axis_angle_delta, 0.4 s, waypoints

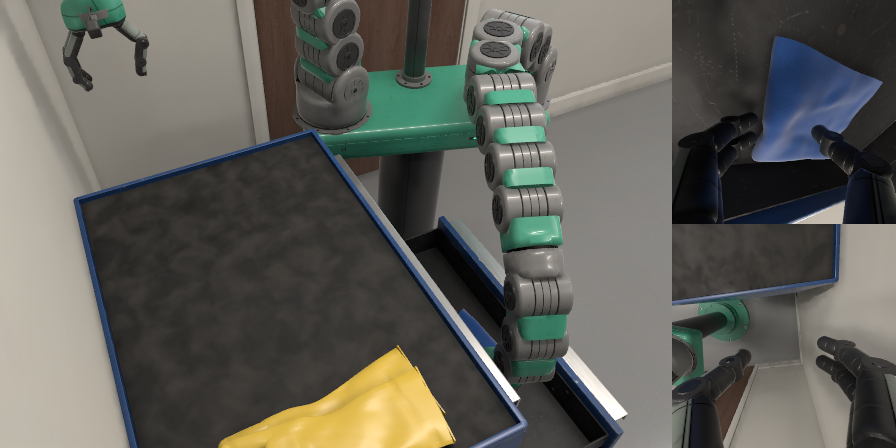R 288 -607 1142, 0 0 -100, 24 -97 0, 72, tips 0 -45 145, 12 44 146, -12 44 147. L 594 41 555, -45 -1 -89, -68 -64 35, 59, tips 0 39 146, 12 -36 147, -12 -38 147. Camera 1219 -329 1689, -69 7 -72, 12 99 -2

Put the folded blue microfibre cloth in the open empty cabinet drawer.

right position: 0.0 0.0 0.0; thumb: 0.0 0.0 0.0; index: 0.0 0.0 0.0; middle: 0.0 0.0 0.0
left position: 0.9 1.0 5.6; rotation: -0.09 -0.79 -0.61 6.0; gripper: 5.9; thumb: 0.0 -0.1 0.0; index: 0.0 -0.2 0.0; middle: 0.0 0.1 0.0
